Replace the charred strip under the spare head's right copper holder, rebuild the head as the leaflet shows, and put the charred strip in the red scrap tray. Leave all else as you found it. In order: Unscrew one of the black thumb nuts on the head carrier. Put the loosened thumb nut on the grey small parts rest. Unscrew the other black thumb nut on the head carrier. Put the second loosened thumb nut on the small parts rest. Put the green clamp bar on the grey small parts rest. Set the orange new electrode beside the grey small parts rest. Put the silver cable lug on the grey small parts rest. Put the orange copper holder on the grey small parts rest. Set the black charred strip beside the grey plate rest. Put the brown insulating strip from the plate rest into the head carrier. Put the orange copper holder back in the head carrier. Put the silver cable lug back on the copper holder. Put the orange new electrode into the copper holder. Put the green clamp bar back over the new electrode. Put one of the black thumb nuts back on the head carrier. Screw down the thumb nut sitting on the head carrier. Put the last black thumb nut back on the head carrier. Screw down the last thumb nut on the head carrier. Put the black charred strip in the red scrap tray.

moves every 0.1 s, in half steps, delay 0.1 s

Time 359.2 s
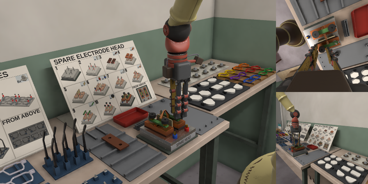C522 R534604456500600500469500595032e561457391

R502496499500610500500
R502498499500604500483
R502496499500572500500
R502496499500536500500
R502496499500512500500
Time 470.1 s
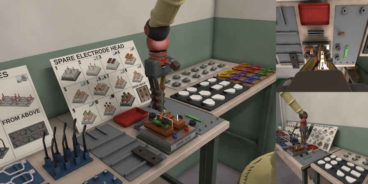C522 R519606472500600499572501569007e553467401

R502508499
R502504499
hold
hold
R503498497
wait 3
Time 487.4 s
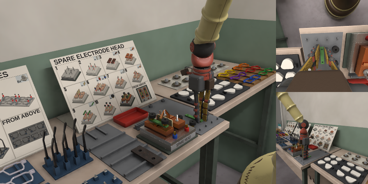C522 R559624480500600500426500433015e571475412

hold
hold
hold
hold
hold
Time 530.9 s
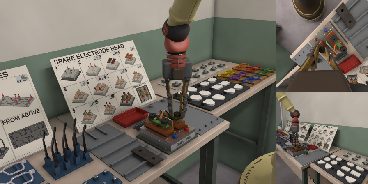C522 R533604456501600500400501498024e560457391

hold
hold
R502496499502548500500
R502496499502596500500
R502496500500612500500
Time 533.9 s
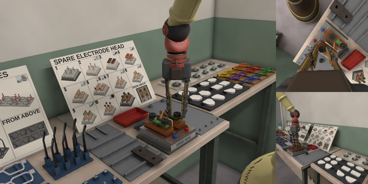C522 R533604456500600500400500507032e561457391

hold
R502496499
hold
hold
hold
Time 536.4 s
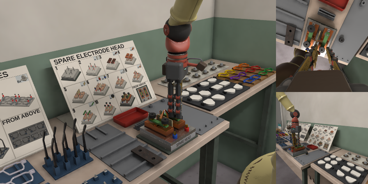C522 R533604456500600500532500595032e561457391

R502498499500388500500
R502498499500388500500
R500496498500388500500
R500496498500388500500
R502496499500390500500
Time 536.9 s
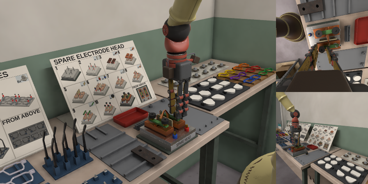C522 R533604456501600500427501568032e560457391

R502498499500390502500
R502498499500394502483
R502496499500428500500
R503496497500464500500
hold
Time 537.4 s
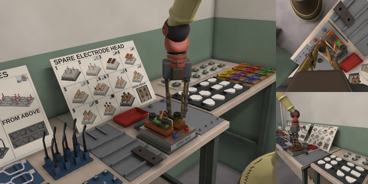C522 R533604456501600500400501501032e560457391

hold
hold
hold
hold
hold
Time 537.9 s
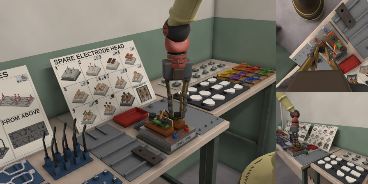C522 R533604456500600500400500498023e561457391

R502496500500546500500
R502496500500594500500
R502496500502614500490
R502496500502616500500
R502496500500616500500
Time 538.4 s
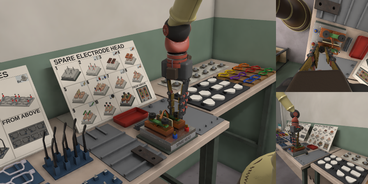C522 R533604456500600500420500560023e561457391

R502496499500614500500
R502496499500614500500
R502496499500616500500
R502496499500616500500
R502496499500608500515
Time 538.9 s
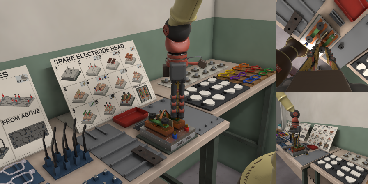C522 R533604456500600500516500599023e561457391

R502496499500568500509
hold
hold
hold
hold
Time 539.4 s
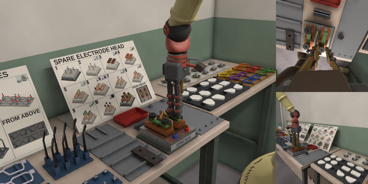C522 R533604456500600500554500584027e561457391

hold
hold
R502498499500492500500
R502498499500454500500
R502496499500412500500
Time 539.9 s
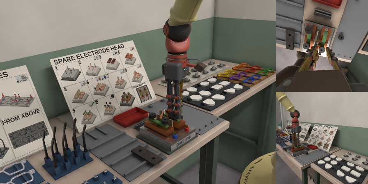C522 R533604456500600500548500588032e561457391

R502496499500392500500
R500496498500390500500
R500498498500388500500
R502498499500388502500
R502496499500388502500
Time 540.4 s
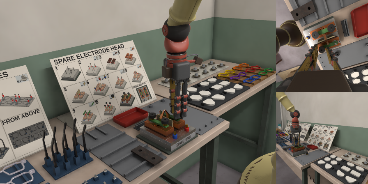C522 R533604456500600500451501587032e560457391

R502496499500388500500
R503496497500388500500
R503498497500396500483
R502496499500428500500
R502496499500464500500
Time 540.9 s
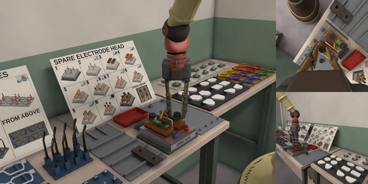C522 R533604456501600500400501508032e560457391

R502496499500488502500
hold
hold
hold
hold
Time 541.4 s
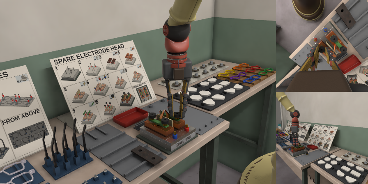C522 R533604456500600500400500498023e561457391

R502496499500542500500
R502496500500584500500
R502498500500598500500
R502498500500598498500
R502498499500600498500
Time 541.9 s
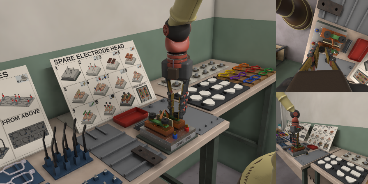C522 R533604456500600499415500553023e561457391

R502496499500600498500
R502496499500600500500
R502496499500600500500
R502496499500600500500
R502496499500598500500
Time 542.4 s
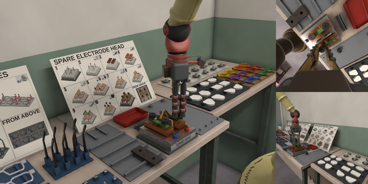C522 R533604456500600500493500600023e561457391

R502496499500582500500
R502496499500560500500
R500496498500542500500
R500496498500530500500
R500496500502516500500
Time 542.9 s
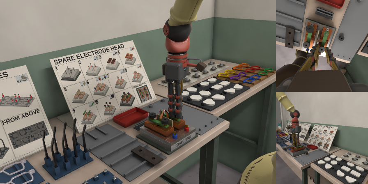C522 R534604456500600499549500587023e561457391

hold
hold
R500496500500502502515
R500496500500500502511
hold
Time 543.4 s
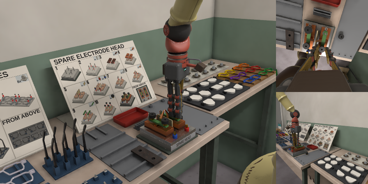C522 R534604456500600499554501584023e561457391

R500496500502500500500
hold
hold
hold
hold
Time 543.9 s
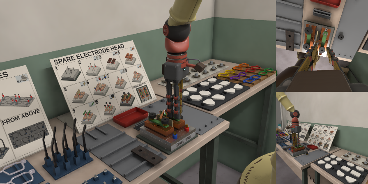C522 R533604456500600500554500584034e561457391

hold
R502488499
R502476499
R502466500
R503464503
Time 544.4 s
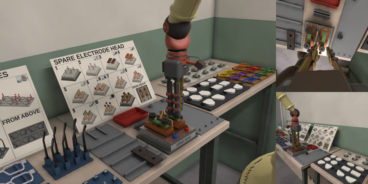C522 R533601456500600500554500584034e561456390

R509468523500506500500
R512476549500514500500
R517494570498520500500
R522514584498524500500
R520538584500524500500
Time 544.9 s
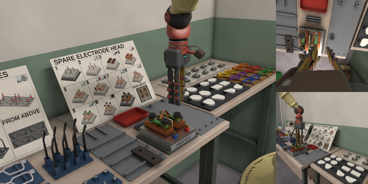C522 R536596468500600499563501578034e563457393

R520556569502522500500
R514560543504514501500
R509552523504506501500
R503536505502502500500
R502522500
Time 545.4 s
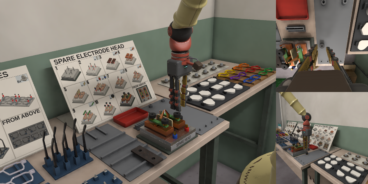C522 R540611482500600499573501568034e563470408

R500508498
hold
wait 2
R502498499
hold
hold
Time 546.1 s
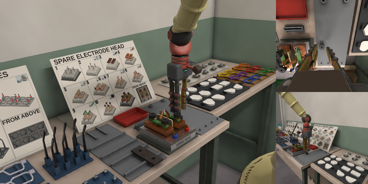C522 R539613482500600499573501568034e562472409

hold
R502502499
R503510497
R503514497
R502514499
R502516500
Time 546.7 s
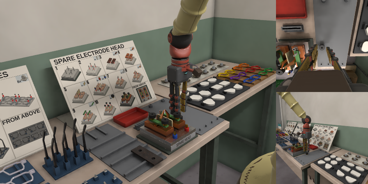C522 R539616482500600499573501568034e562473410

R502520499
R501516496
R500510498
R502502500
hold
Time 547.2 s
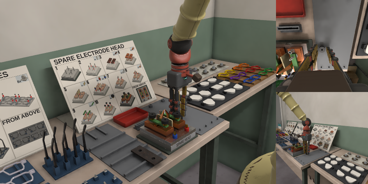C522 R539621482500600499573501568034e561476412

R502496499
R502496499502500500481
hold
R500496498500500500500
hold
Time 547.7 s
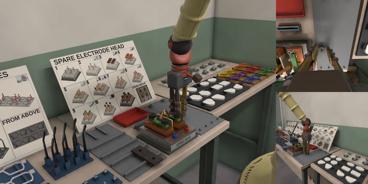C522 R539621482500600500573500568033e561476412

hold
hold
hold
hold
hold
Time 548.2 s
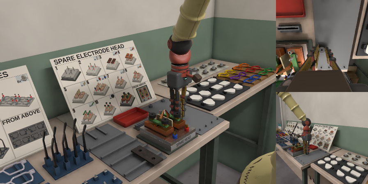C522 R539621482500600500573500568023e561476412

hold
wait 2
R502488499
R502478499
R502466499
R503460497
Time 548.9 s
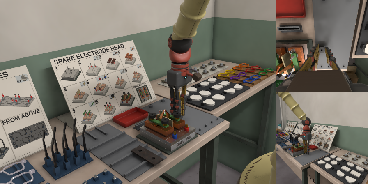C522 R539619482500600500573500568023e561475411

R501450496500502500500
R496440493500504500500
R482428481498510500500
R467424467498516500500
R452434453500522500500
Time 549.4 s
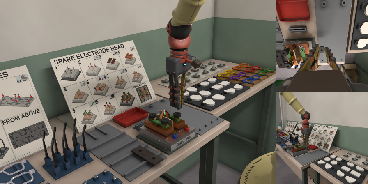C522 R537605480500600500575500566023e562466404

R442456444500528500500
R449484450498526500500
R464506462498518501500
R482516481498510501500
R498516493
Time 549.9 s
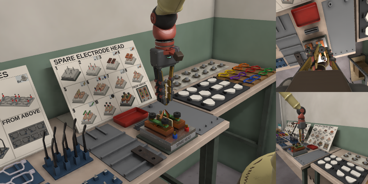C522 R524597468500600500588500548023e557460395

R502508499
R502500499
Re494498509
hold
hold
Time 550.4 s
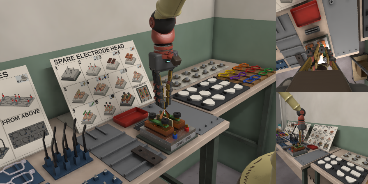C522 R523599467500600499588500547023e556460396

hold
hold
R504496499
hold
hold
R502498499
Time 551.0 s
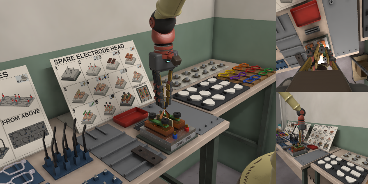C522 R524599467500600499588500547023e556460396

hold
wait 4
R502498499
R502502499
R502506499
R502506499502500500500
